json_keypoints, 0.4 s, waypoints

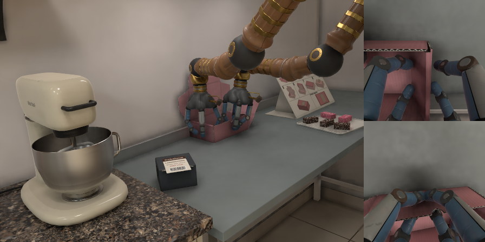R 699 -109 901, 6 21 -98, 71 68 19, 2, tips 0 -9 177, 9 0 178, -1 13 177, -13 0 177. L 775 18 904, 1 -1 -100, -69 72 -1, 64, tips 0 40 179, 44 -1 179, 1 -43 179, -31 0 179. Base. Camera -217 995 1351, 73 -63 -27, -67 -74 -8
{"right": {"points": [691.8, -133.7, 1018.6, 691.0, -116.3, 899.4, 706.6, -101.2, 903.5], "thumb": [0.0, -9.2, 176.7], "index": [9.4, 0.3, 178.1], "middle": [-1.2, 12.6, 176.7], "ring": [-12.6, 0.5, 177.5]}, "left": {"points": [774.1, 18.4, 1023.6, 746.0, 47.9, 903.2, 803.9, -12.3, 903.9], "thumb": [0.0, 40.0, 179.1], "index": [44.2, -0.7, 178.8], "middle": [1.5, -43.2, 179.1], "ring": [-31.1, -0.1, 179.1]}, "base": [0.0, 0.0, 0.000]}

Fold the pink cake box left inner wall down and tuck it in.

{"right": {"points": [691.7, -134.2, 1014.9, 691.6, -116.5, 895.7, 705.8, -102.9, 899.5], "thumb": [3.0, 13.8, 160.7], "index": [-25.6, 1.3, 149.1], "middle": [9.8, -5.5, 164.7], "ring": [6.4, -12.6, 164.5]}, "left": {"points": [774.4, 23.0, 1023.2, 746.7, 52.2, 902.9, 803.7, -7.0, 903.5], "thumb": [0.0, 40.4, 179.0], "index": [43.7, -0.2, 178.6], "middle": [0.2, -41.5, 178.7], "ring": [-22.0, -0.1, 179.2]}}
